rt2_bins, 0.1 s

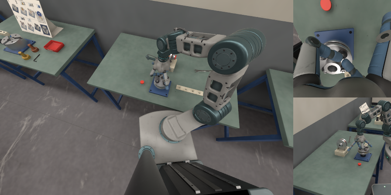R 433 26 102, 0 0 -100, 29 -96 0, 4, tips 0 -11 126, 119 0 143, 0 11 125, -120 0 142. Base. Camera 1 158 684, 42 -4 -91, -9 -100 0

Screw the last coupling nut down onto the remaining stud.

0 128 128 124 128 128 172 244 128 128 128 128 128 128 128 128 128 128 128 128 128 128 128
